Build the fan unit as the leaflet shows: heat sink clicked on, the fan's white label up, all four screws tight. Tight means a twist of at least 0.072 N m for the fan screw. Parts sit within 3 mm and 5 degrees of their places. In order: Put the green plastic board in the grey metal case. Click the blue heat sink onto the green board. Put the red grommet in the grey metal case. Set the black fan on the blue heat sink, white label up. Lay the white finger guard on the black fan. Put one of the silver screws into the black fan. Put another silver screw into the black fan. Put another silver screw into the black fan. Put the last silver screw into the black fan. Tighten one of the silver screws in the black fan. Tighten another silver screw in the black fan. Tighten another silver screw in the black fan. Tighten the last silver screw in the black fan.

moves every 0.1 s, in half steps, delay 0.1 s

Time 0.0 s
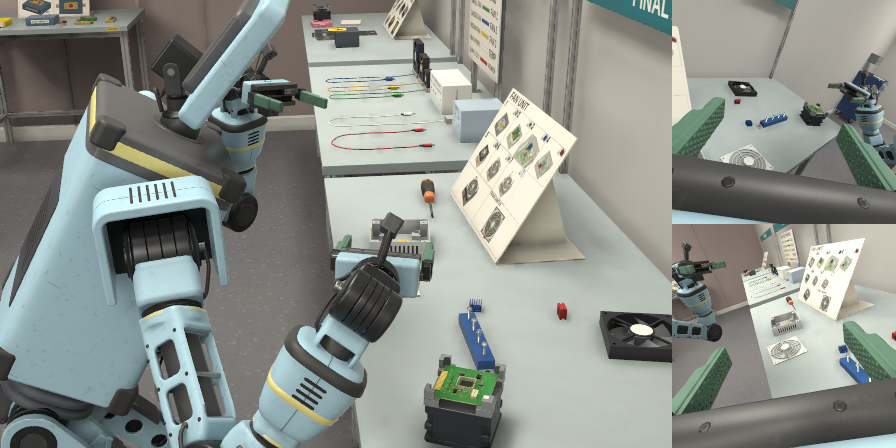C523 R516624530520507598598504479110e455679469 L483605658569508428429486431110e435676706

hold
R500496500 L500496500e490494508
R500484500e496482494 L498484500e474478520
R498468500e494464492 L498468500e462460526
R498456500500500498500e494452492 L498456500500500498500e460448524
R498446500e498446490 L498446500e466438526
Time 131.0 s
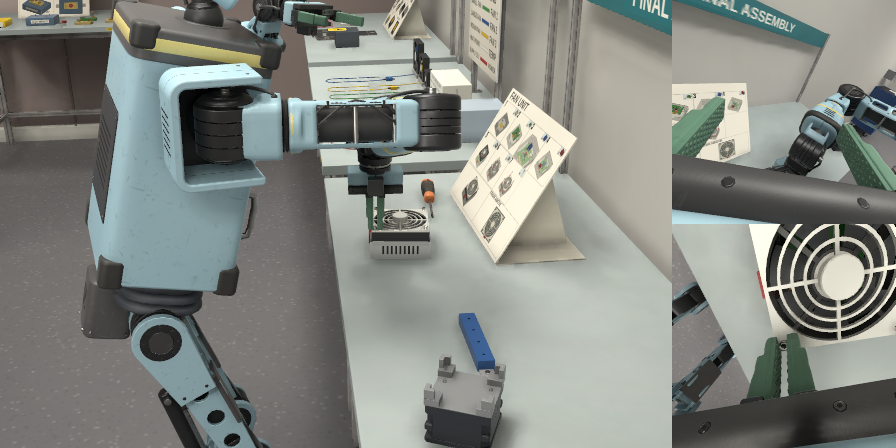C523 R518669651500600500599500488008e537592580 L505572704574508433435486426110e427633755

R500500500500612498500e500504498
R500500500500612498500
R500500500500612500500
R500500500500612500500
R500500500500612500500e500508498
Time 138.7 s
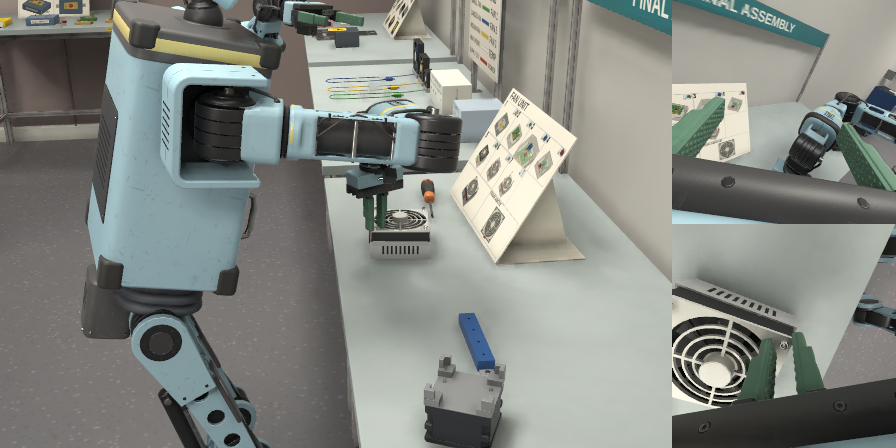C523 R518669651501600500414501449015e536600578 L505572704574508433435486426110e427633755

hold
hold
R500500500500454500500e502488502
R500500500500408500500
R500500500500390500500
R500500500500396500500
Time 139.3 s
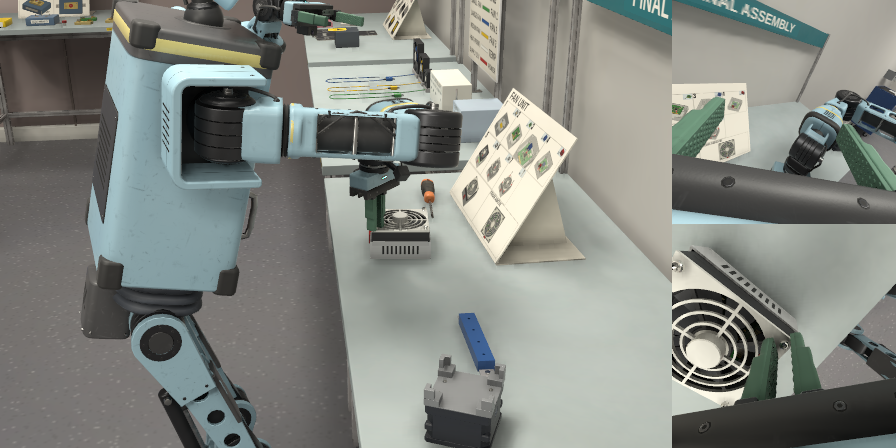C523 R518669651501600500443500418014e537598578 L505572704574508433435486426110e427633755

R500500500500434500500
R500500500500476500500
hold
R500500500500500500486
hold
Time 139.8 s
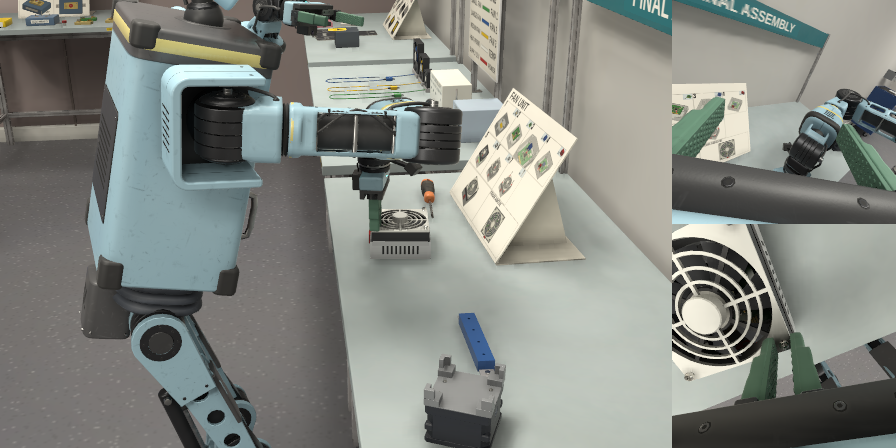C523 R518669651501600500480500402014e537597578 L505572704574508433435486426110e427633755

hold
hold
R500500500500508500500
R500500500500548500500e500500500
R500500500500588500500
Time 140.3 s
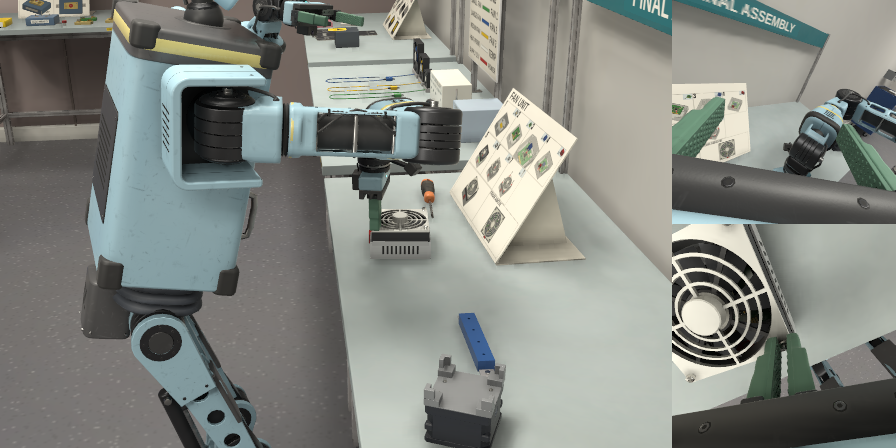C523 R518669651501600500474500403008e537597578 L505572704574508433435486426110e427633755

R500500500500608500500
R500500500500604500500
R500500500500566500500
R500500500500524500500
hold
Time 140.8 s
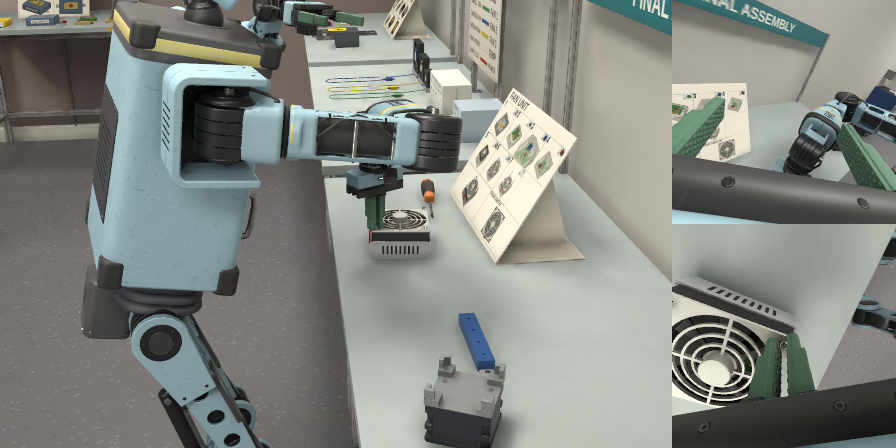C523 R518669651501600500414501449007e536600578 L505572704574508433435486426110e427633755

hold
R500500500500500500510
R500500500500500500507
hold
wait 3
R500492500500476500500e502484500
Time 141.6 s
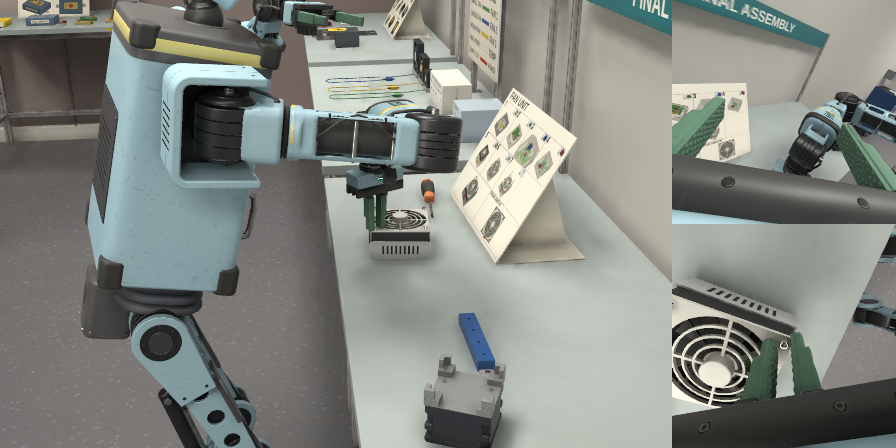C523 R518669651501600500414501449014e536600578 L505572704574508433435486426110e427633755

R500482500500448500504
R500480500500422500500
R500486500500406500500
R504490504500398500500
R508492507500396500500
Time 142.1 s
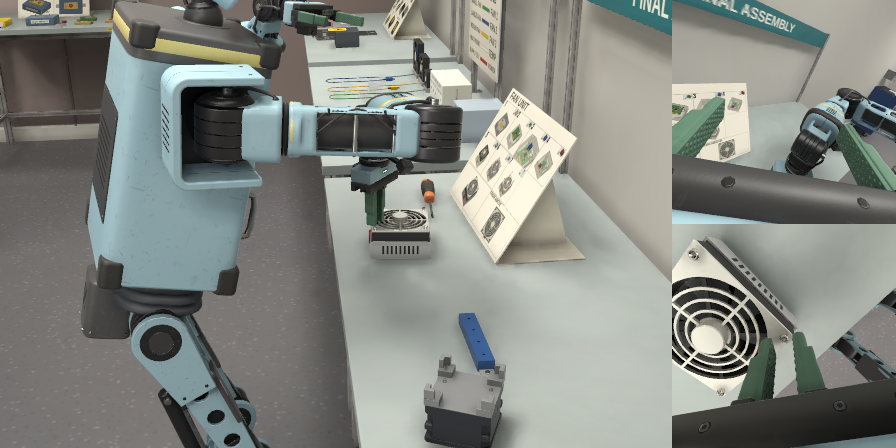C523 R518666651501600500451500413018e537596578 L505572704574508433435486426110e427633755

R513494511500396500500e501484510
R519496515500396500500e499484512
R525498520500394500500e499490516
R528496524500394500500
R530500526500398500500
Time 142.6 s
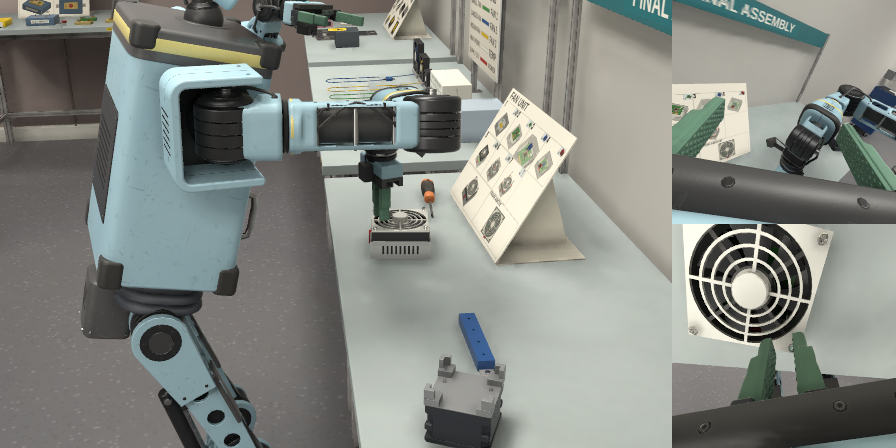C523 R522664655501600500545500411018e537592581 L505571704574508433435486426110e427633755

R532496530500400500500
R534498531500400500500
R536500531500400500500
R536500531500400500500
R536500531500400500500
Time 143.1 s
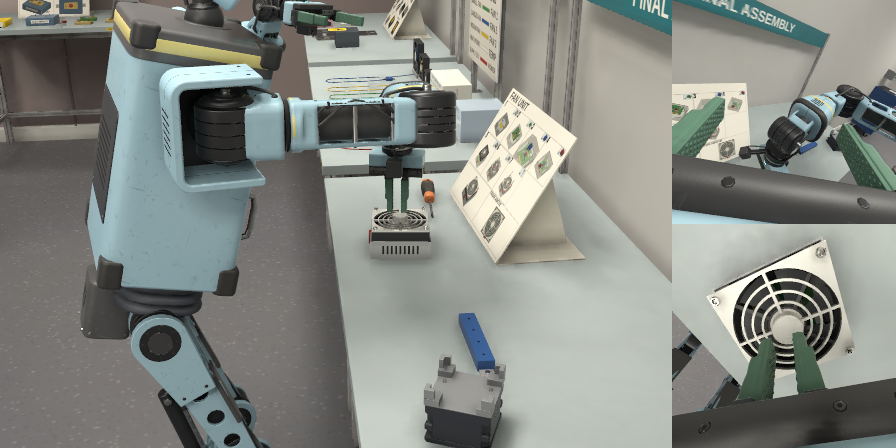C523 R531664663501600500599499484018e535592587 L505572704574508433435486426110e427633755

R536502531502400500500
R534502531502400500500
R532502526500400498500
R528500524500400498500
R524502522500400500500
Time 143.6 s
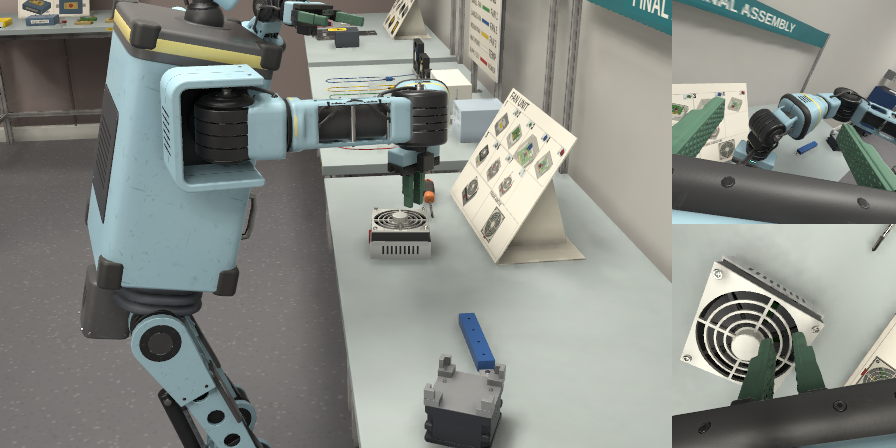C523 R540664671501600500571500570018e533594595 L505572704574508433435486426110e427633755

R523504520500398500500
R517504515500396500500
R511504509500396500500
R506506504500394500500
R504510502502396500500
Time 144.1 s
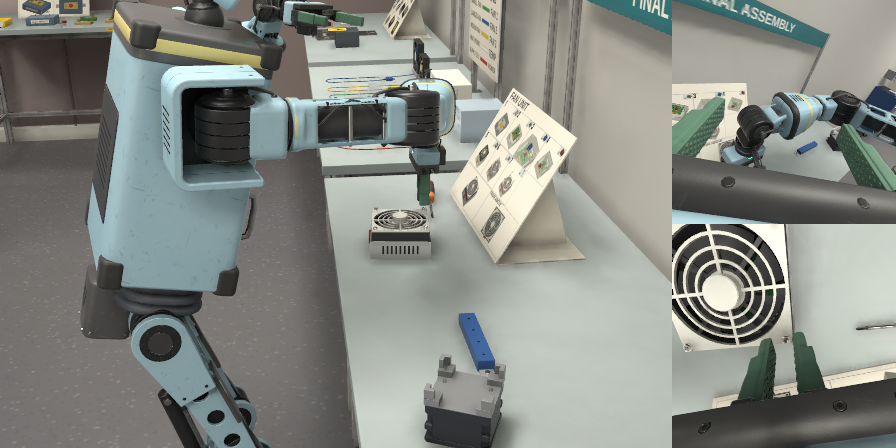C523 R545665675500600500484500599018e530596601 L505572704574508433435486426110e427633755

R502510502502410500500
R500508500500430498500
R500506500500456498500
R500504500500480500500
hold
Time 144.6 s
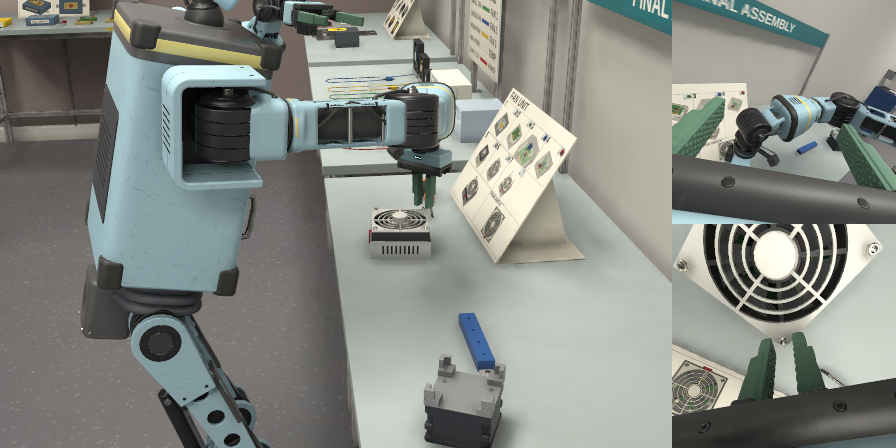C523 R546667676501600501422500563018e530597601 L505572704574508433435486426110e427633755

hold
R500506498498494500500
R500510498498488500482
R500508500500490500500
R500502500
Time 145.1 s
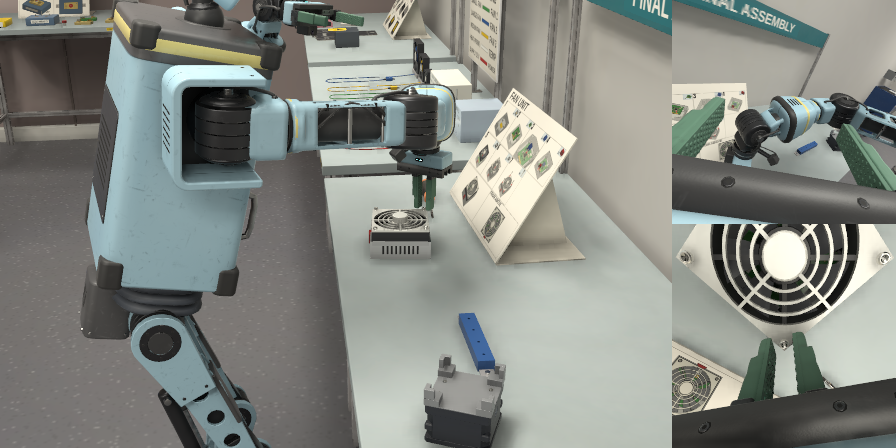C523 R546668675501600500418501557018e530598601 L505572704574508433435486426110e427633755

hold
R500500500500508500500
R500500500500546500500e498494502
R500500500500588500500
R500500500500608500500
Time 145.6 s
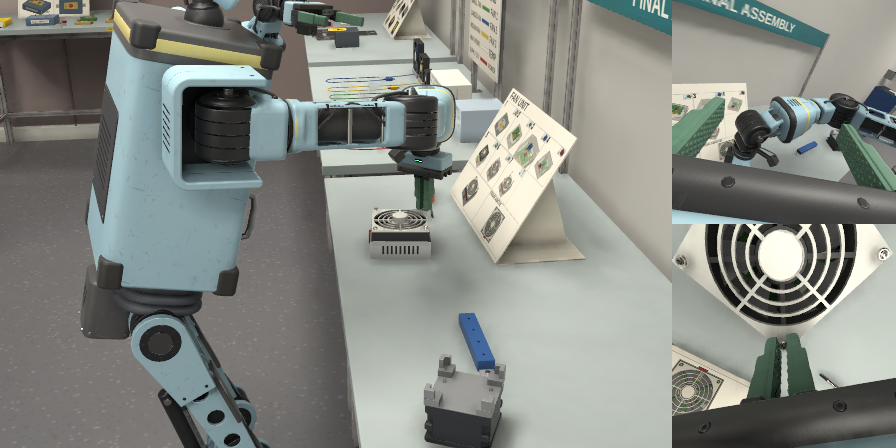C523 R546668675501600500426501567008e530597601 L505572704574508433435486426110e427633755

R500500500500612500500
R500502500500612500500
R500502500500612500500
R500502500500612500500
R500502500500612500500
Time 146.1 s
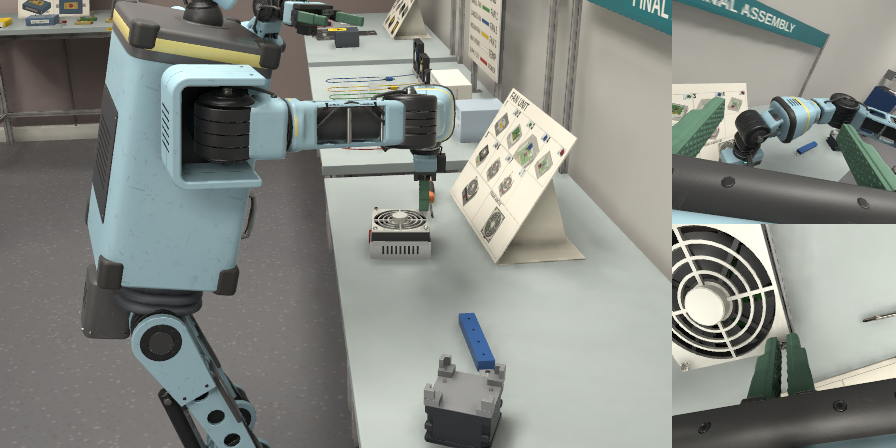C523 R546668675501600500520500598007e530597602 L505572704574508433435486426110e427633755

R500502500500612500500
R500502498500612500500
R500502498500612500500
R500502498500612500500
R500502498498612500500e500494502
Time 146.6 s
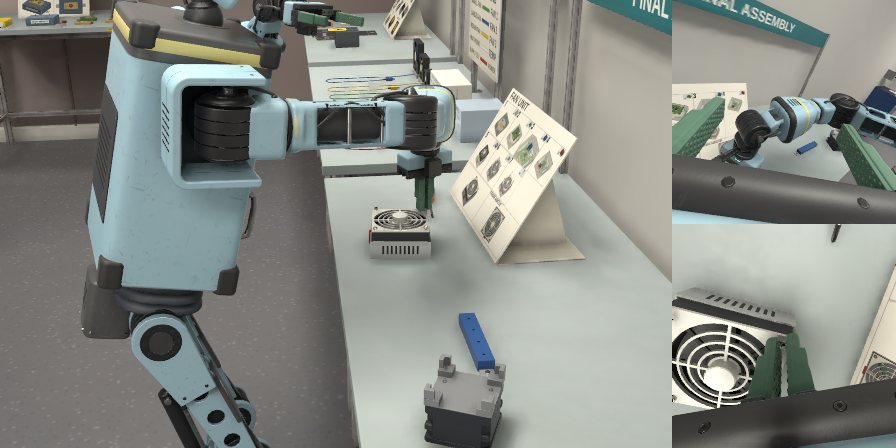C523 R546668675501600500595499532007e530598601 L505572704574508433435486426110e427633755

R500502498498612500500
R500502498500612500500
R500502498500612500500
R500502498500612500500
R498502498498612500500
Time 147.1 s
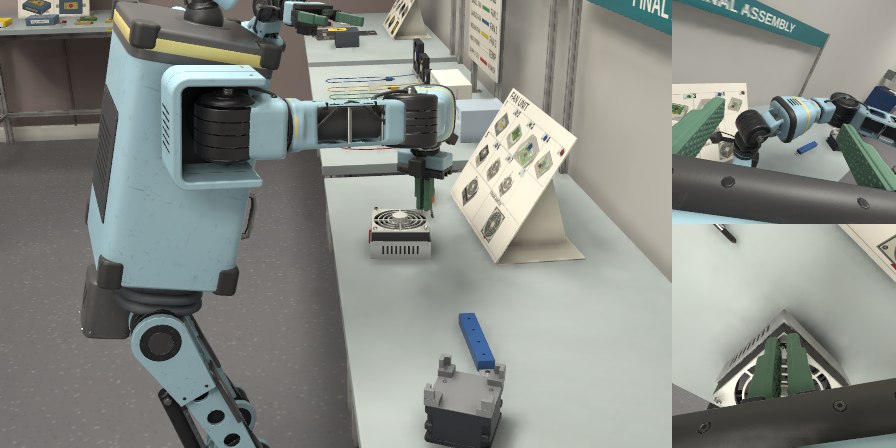C523 R546668675501600500575500434007e530597601 L505572704574508433435486426110e427633755

R498502498498612500500
R498502500500612500500
R498502500500612500500
R498502500500612502500
R498502500500612502500
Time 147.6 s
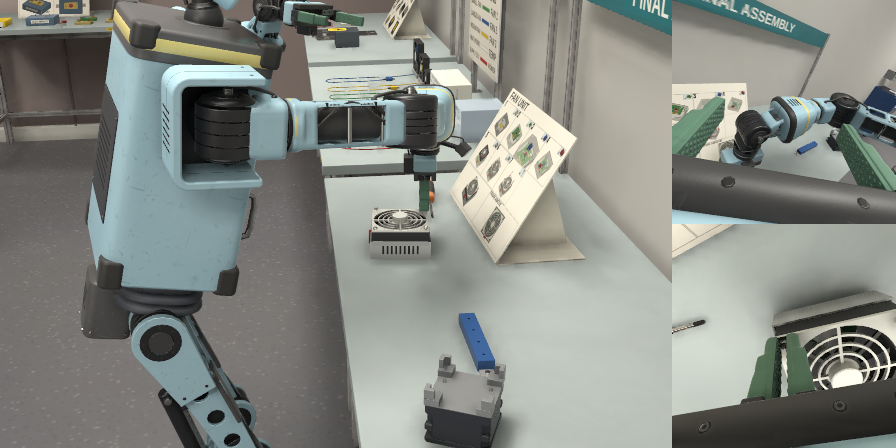C523 R546669675501600500481500402007e530597601 L505572704574508433435486426110e427633755

R498502500500612500500
R500502500500612500500
R500502500500604500500
R500502500500566500500
hold
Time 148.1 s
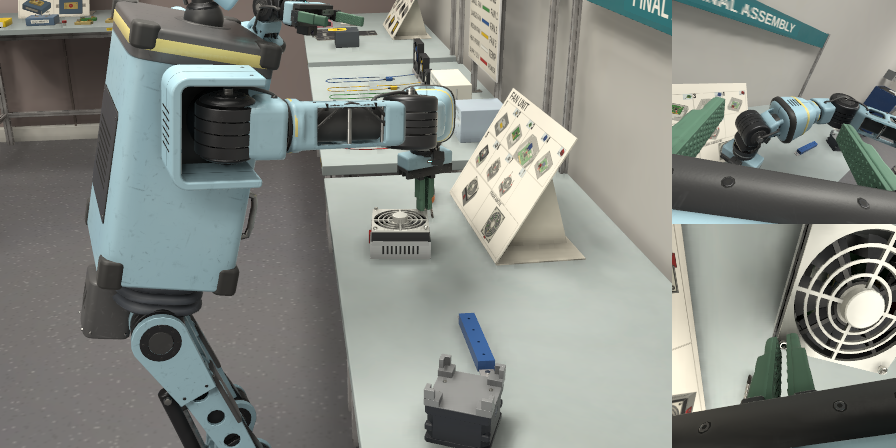C523 R546669675501600500406501466007e530598601 L505572704574508433435486426110e427633755

hold
hold
R500502500500500500510
R500502500500500500507
hold
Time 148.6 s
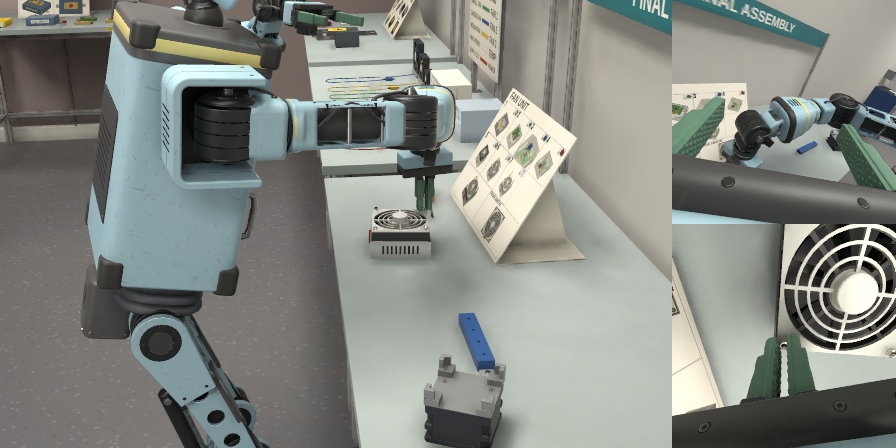C523 R546669675501600500403501476015e530598601 L505572704574508433435486426110e427633755

R500500500500498500500
hold
hold
R500500500500454500500
R500500500500408500500
R500500500500388500500
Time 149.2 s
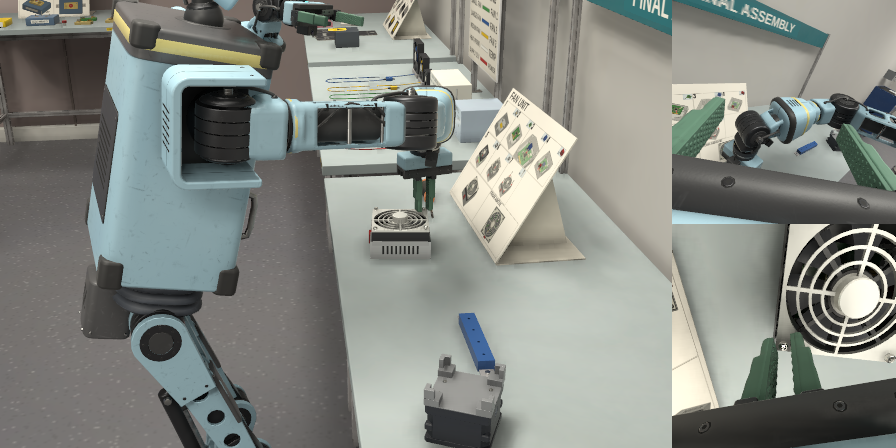C523 R546669675501600500407500463014e530598601 L505572704574508433435486426110e427633755

R500500500500388500500
R500500502500388500500
R500500502500388500500
R500500500500388500500
R500500500500388500500
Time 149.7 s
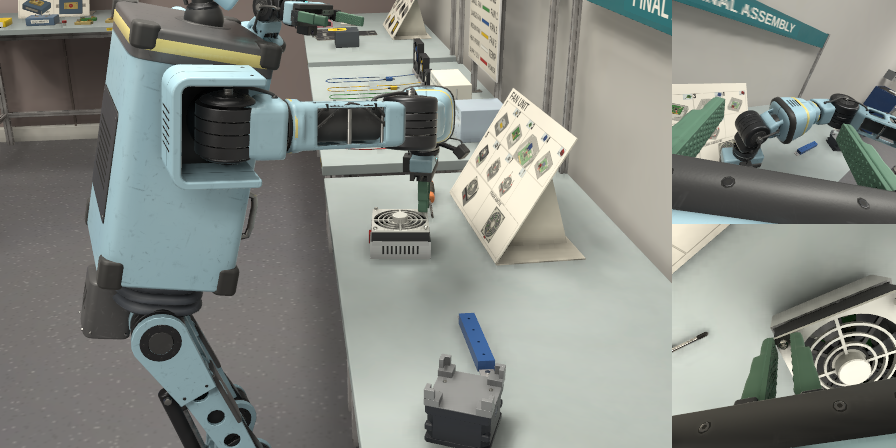C523 R546669675501600500485500401014e530598601 L505572704574508433435486426110e427633755

R500500500500388500500
R500500500500388500500
R500500500500388502500
R500500500500388502500
R500500500500390500500
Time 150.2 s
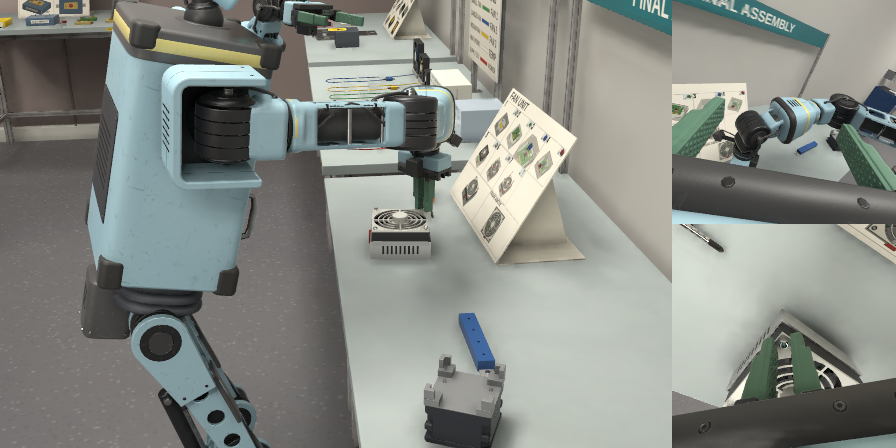C523 R546669675501600500578499438014e530598601 L505572704574508433435486426110e427633755

R500500500500388500500
R500500500500388500500e500492500
R500500500500388500500
R500500500500388500500
R500500500500388502500
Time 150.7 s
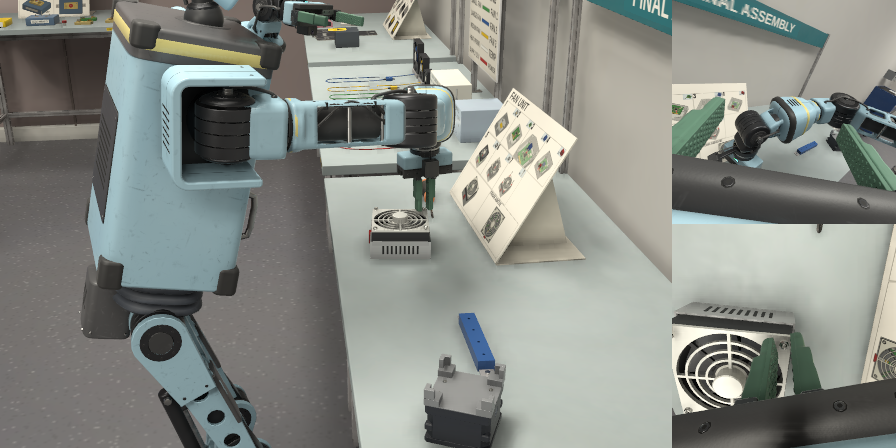C523 R546669675501600500593499536014e530597602 L505572704574508433435486426110e427633755

R500500500500388502500
R500500500500388500500
R500502500500388500500
R500500500500388500500
R500500500500388500500
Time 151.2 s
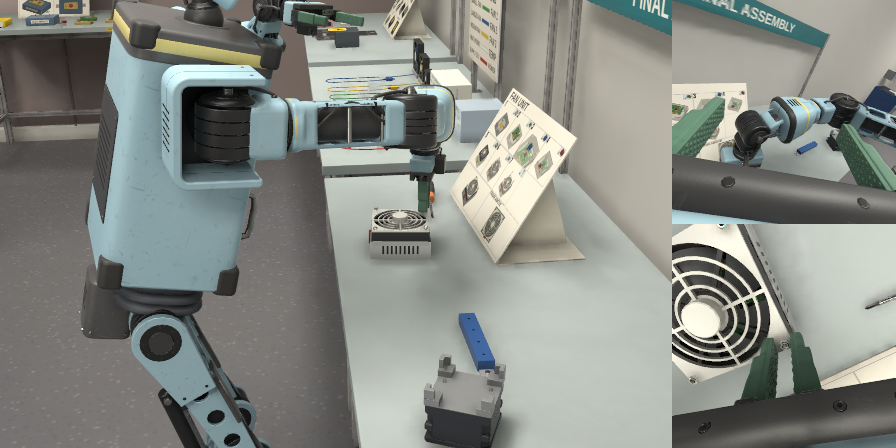C523 R546669675501600500515500599014e530597602 L505572704574508433435486426110e427633755

R500500500500388500500
R500500500500390502500
R500500500500396502500
R500500500500434500500
R500500500500476500500
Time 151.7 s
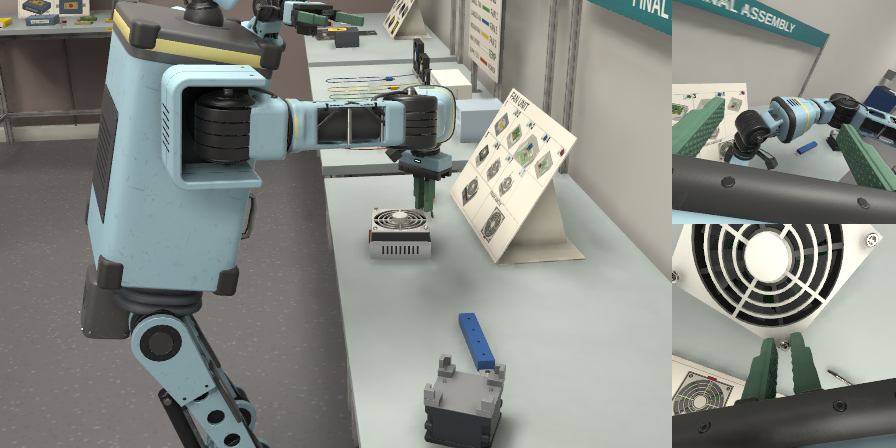C523 R546669675500600500424500565014e530598601 L505572704574508433435486426110e427633755

hold
R500500500500500500486
hold
hold
hold
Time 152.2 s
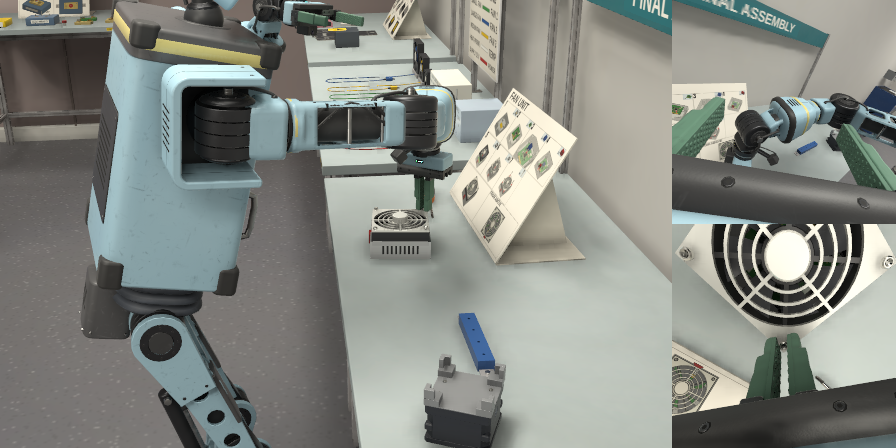C523 R546669675500600500417500556008e530598601 L505572704574508433435486426110e427633755

R500500500500508500500
R500500500500548500500
R500500500500588500500
R500500500500608500500
R500500500500610500500
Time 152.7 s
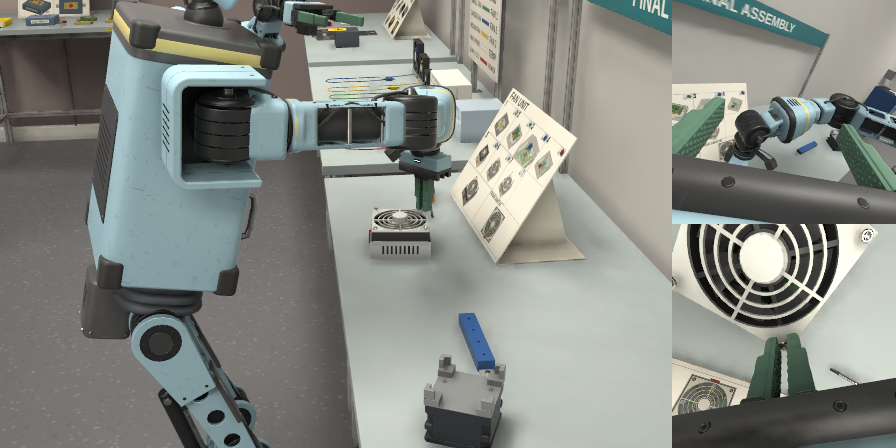C523 R546669675500600500441500580008e530598601 L505572704574508433435486426110e427633755

R500500500498612500500
R500500500498612500500
R500500500500612498500e500492500
R500500500500610498500
R500500500500612500500
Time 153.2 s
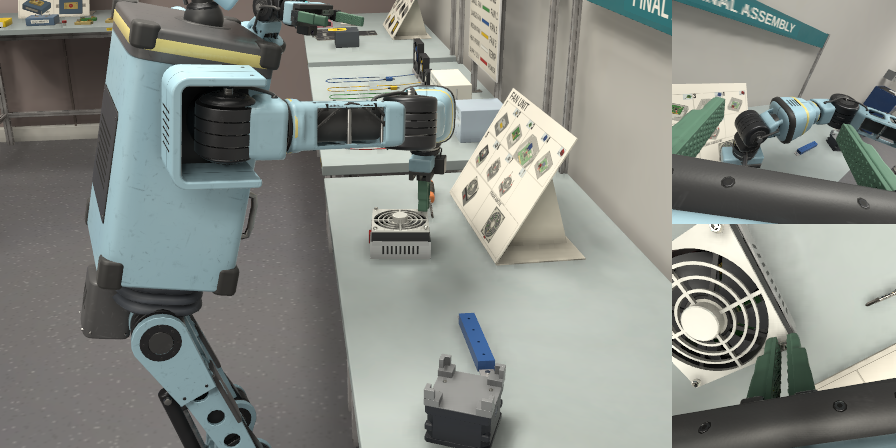C523 R546669675501600500540500592008e530597602 L505572704574508433435486426110e427633755

R500500498500612500500
R500500498500612500500
R500500498500612500500
R500500498500612500500
R500500498500612500500
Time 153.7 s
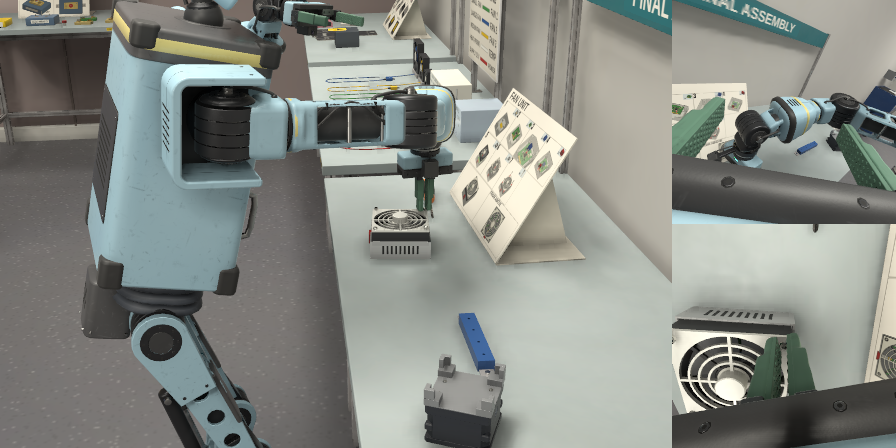C523 R546669675500600500599500512008e530597601 L505572705574508433435486426110e427633755

R500500498500612500500
R498500498498612500500
R498500498498612500500
R498500500500612500500
R498500500500612500500
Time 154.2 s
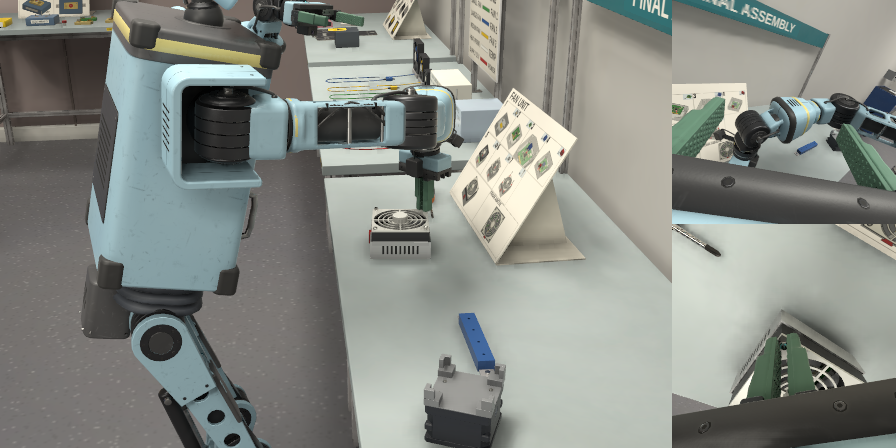C523 R546669675501600500560500420008e530598601 L505572704574508433435486426110e427633755

R498500500500612500500
R498500500500612500500
R498500500500612500500e502494502
R498500500500610500500
R498500500500610500500
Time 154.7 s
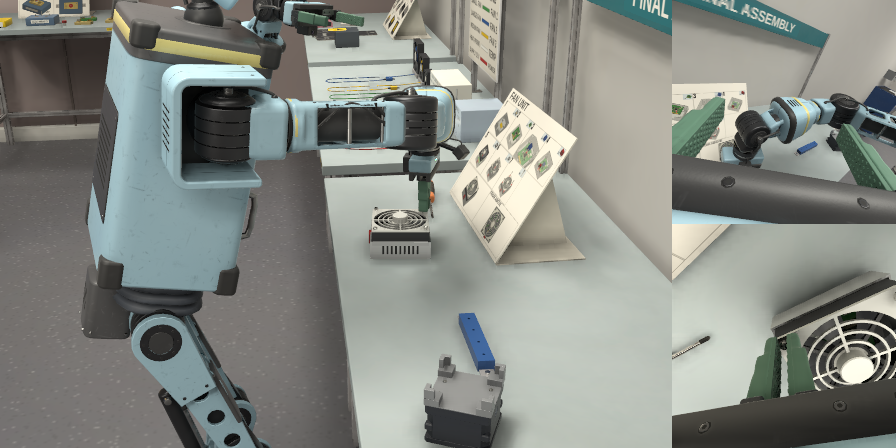C523 R546669675501600500460500408008e530597601 L505572704574508433435486426110e427633755

R498500500500612500500
R498500500500604502500
R498500500500566502500
R500500500500524500500
hold
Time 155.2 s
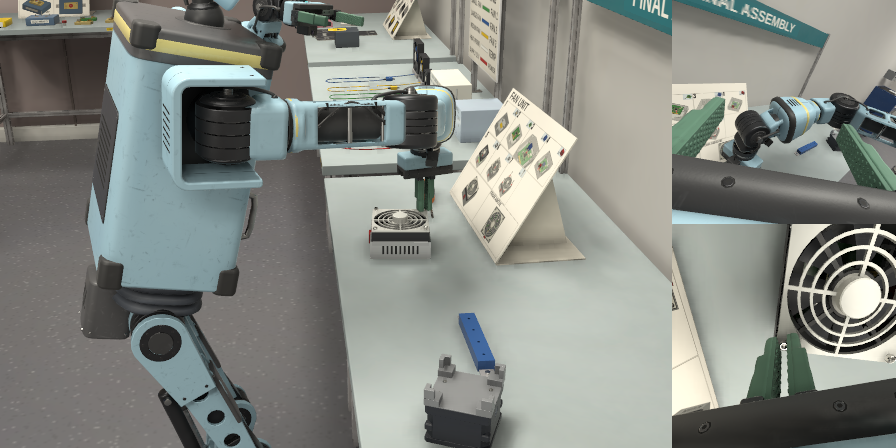C523 R546669675501600500403500474008e530597602 L505572704574508433435486426110e427633755

hold
R500500500500500500510
R500500500500500500506
hold
hold
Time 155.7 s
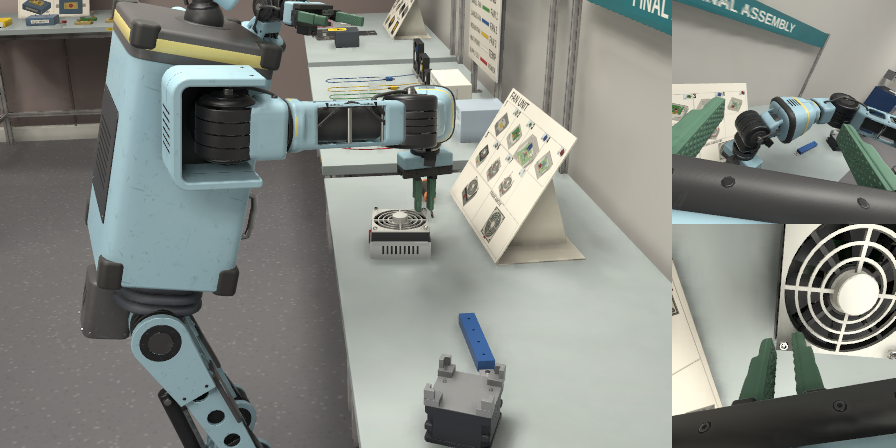C523 R546669675501600500403500476014e530597602 L505572704574508433435486426110e427633755

hold
hold
R500500500500454500500
R500500500500408500500
R500500500500390500500
R500500500500388500500
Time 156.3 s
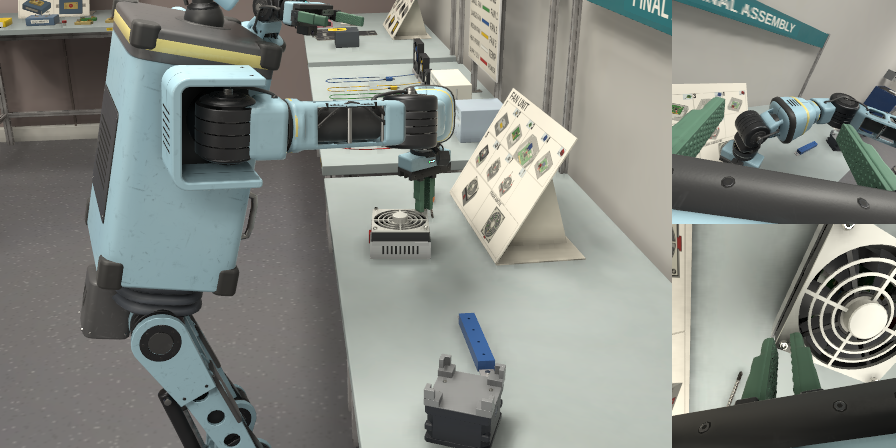C523 R546669675501600500422500437014e530597602 L505572704574508433435486426110e427633755

R500500500500388500500
R500500500500388502500
R500500500500388502500
R500500500500388500500
R500500500500388500500
